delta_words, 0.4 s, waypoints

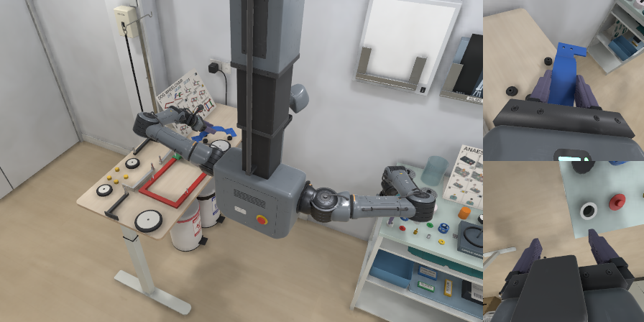R 667 1363 1139, 0 100 0, 87 0 -50, 94. L -174 1197 1645, 73 62 29, 37 0 -93, 45. Base. Camera 2228, 0 66 75, 100 1 0

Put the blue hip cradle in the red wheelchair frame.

R right 0 L left 81 up 5 near 121 cw 16 close 10 B500500500
